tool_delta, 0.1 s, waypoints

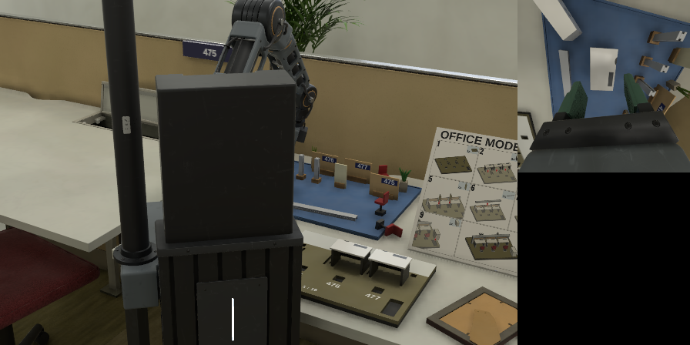R 67 695 1777, -21 97 13, 17 -10 98, 60. Base. Camera 812, 0 39 92, 100 0 0

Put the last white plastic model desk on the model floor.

R505501531504503529500 B500500500
